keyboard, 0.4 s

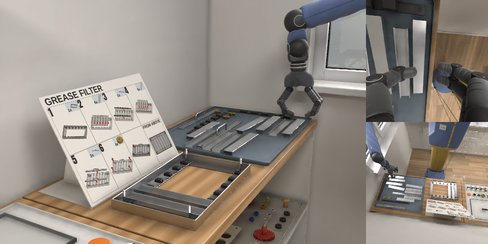R 451 426 1551, 9 99 -5, 86 -10 -49, 43, tips 0 -33 160, 15 32 163, -15 32 163. Base. Camera 488, 0 28 96, 100 1 0

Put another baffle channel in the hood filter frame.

> d3 f23 s2 z23 thumb 0 -8 7
